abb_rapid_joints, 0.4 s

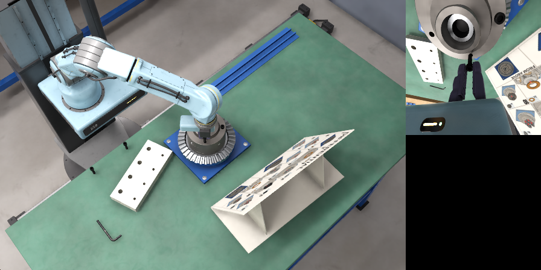R joints 4 38 36 82 -46 80 57, 604 164 164, 0 -1 -100, 71 71 0, 12. Torso joints 489. Base. Camera 1176 -290 1453, -39 30 -87, 66 75 -4
MoveAbsJ [4.3,38.4,35.6,81.7,-46.0,79.8,56.6], vmax, fine, tool0;
g_MoveTo 12.0;
Set_torso [488.6];
Set_base [0.0,0.0,0.0];

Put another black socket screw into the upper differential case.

MoveAbsJ [4.1,38.8,35.4,81.5,-46.1,79.6,56.7], vmax, fine, tool0;
g_MoveTo 6.9;
